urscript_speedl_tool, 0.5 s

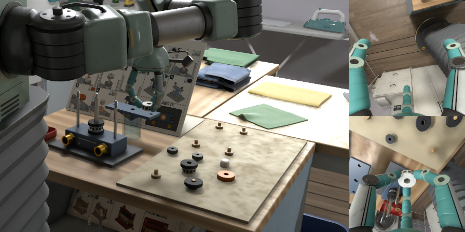R -37 404 1257, 0 100 0, -52 0 -85, 29, tips 0 -22 146, 20 11 146, -20 11 146. L -611 253 1231, 0 100 0, 99 0 -15, 142, tips 0 82 147, 71 -41 147, -71 -41 147. Base. Camera 1429, 2 33 95, 100 -7 0

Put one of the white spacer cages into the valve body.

speedl(in_tool([-0.144, 0.015, -0.052, 0.00, 0.00, 0.00]), a=5) # right
rq_move(229) # right
set_thumb([0.000, 0.000, 0.000]) # right
set_index([0.000, 0.000, 0.000]) # right
set_middle([0.000, 0.000, 0.000]) # right
speedl(in_tool([0.000, -0.001, 0.000, 0.00, 0.00, 0.00]), a=5) # left
rq_move(0) # left
set_thumb([0.000, 0.000, 0.000]) # left
set_index([0.000, 0.000, 0.000]) # left
set_middle([0.000, 0.000, 0.000]) # left
set_base([0.000, 0.000, 0.000])
